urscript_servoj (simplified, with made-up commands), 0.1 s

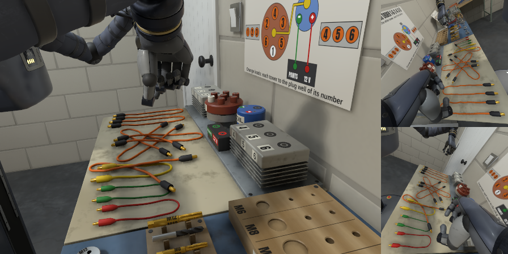R joints 44 78 -31 114 117 -82 -33, 393 -292 199, -16 6 -98, 34 94 0, 11, tips 17 28 106, 17 66 108, 6 43 74, -10 40 66, -21 39 59. L joints 40 61 -18 119 103 -90 -18, 404 244 201, -13 -6 -99, -38 92 0, 12, tips 18 -28 106, 18 -66 108, 6 -43 75, -10 -40 66, -21 -39 60. Torso joints 706. Base. Camera 372 -721 321, 18 91 -37, 98 -21 -6
right: servoj([0.7720, 1.3539, -0.5341, 1.9869, 2.0414, -1.4298, -0.5824])
right: rq_move(225)
right: set_thumb([0.017, 0.028, 0.106])
right: set_index([0.017, 0.066, 0.108])
right: set_middle([0.006, 0.043, 0.074])
right: set_ring([-0.010, 0.040, 0.066])
right: set_little([-0.021, 0.039, 0.059])
left: servoj([0.6925, 1.0714, -0.3155, 2.0686, 1.8003, -1.5763, -0.3185])
left: rq_move(223)
left: set_thumb([0.018, -0.028, 0.106])
left: set_index([0.018, -0.066, 0.108])
left: set_middle([0.006, -0.043, 0.075])
left: set_ring([-0.010, -0.040, 0.066])
left: set_little([-0.021, -0.039, 0.060])
set_torso([0.706])
set_base([0.000, 0.000, 0.0000])

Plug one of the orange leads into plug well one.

right: servoj([0.6442, 1.4114, -0.5587, 1.9832, 2.0370, -1.3179, -0.7012])
right: rq_move(224)
right: set_ring([-0.010, 0.041, 0.067])
left: servoj([0.6954, 0.9850, -0.4176, 2.1394, 1.5806, -1.4830, -0.1850])
left: set_index([0.017, -0.066, 0.108])
set_base([0.000, 0.000, 0.0004])
